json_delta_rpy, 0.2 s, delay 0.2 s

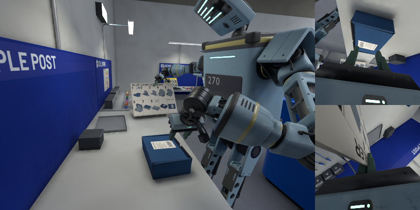R 211 -733 277, 70 38 -61, -4 87 49, 3. L 385 150 192, -3 -57 -82, 100 -6 0, 50. Base. Camera 650 646 460, -32 -91 -25, -95 32 3

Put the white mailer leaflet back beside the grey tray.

{"right": {"position": {"x": 11.8, "y": 40.1, "z": 0.2}, "rotation": {"roll": -0.3, "pitch": 0.2, "yaw": 10.2}, "grip": 0.00}}
